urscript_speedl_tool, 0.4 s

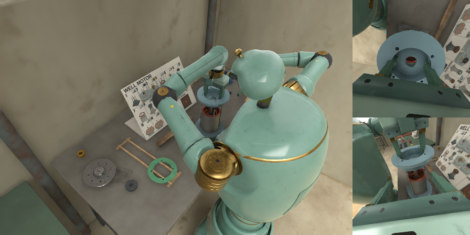R 254 695 900, -68 31 -66, -70 0 72, 100. L 163 686 831, 0 100 0, -77 0 64, 69. Base. Camera 952, -1 70 71, 100 1 0

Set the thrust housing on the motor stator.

speedl(in_tool([0.000, 0.000, 0.000, 0.00, 0.00, 0.00]), a=5) # right
rq_move(23) # right
speedl(in_tool([0.002, -0.001, 0.017, 0.00, 0.00, 0.00]), a=5) # left
rq_move(66) # left
set_base([0.000, 0.000, 0.000])
